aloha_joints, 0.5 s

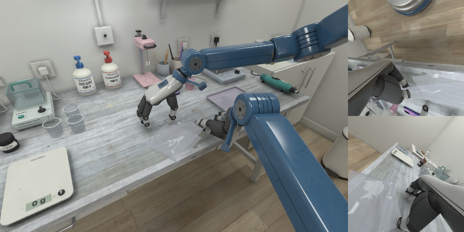R joints 23 45 -35 89 56 -46 -12, 750 -330 25, 7 3 -100, 84 53 7, 69, tips 22 21 177, 30 112 178, 6 111 178, -18 112 173, -39 115 155. L joints 22 -1 -64 92 -164 61 61, 576 -318 52, 81 -46 -37, 55 36 75, 0, tips 19 -54 178, 24 -72 178, 9 -63 92, -14 -60 82, -31 -59 74. Torso joints 503. Camera 546 229 507, 19 -77 -61, -97 -25 0
[0.386, -0.018, -1.123, 1.603, -2.866, 1.060, 1.062, 0.00, 0.019, -0.054, 0.178, 0.024, -0.072, 0.178, 0.009, -0.063, 0.092, -0.014, -0.060, 0.082, -0.031, -0.059, 0.074, 0.402, 0.781, -0.616, 1.561, 0.977, -0.795, -0.201, 0.50, 0.022, 0.021, 0.177, 0.030, 0.112, 0.178, 0.006, 0.111, 0.178, -0.018, 0.112, 0.173, -0.039, 0.115, 0.155, 0.503]

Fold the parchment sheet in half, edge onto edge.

[0.474, -0.035, -1.188, 1.525, -2.825, 1.123, 1.190, 0.00, 0.022, -0.064, 0.175, 0.025, -0.065, 0.176, 0.009, -0.063, 0.092, -0.015, -0.060, 0.082, -0.030, -0.059, 0.074, 0.397, 0.788, -0.624, 1.560, 0.984, -0.768, -0.203, 0.50, 0.021, 0.023, 0.177, 0.030, 0.112, 0.178, 0.006, 0.111, 0.178, -0.018, 0.112, 0.173, -0.039, 0.114, 0.155, 0.502]
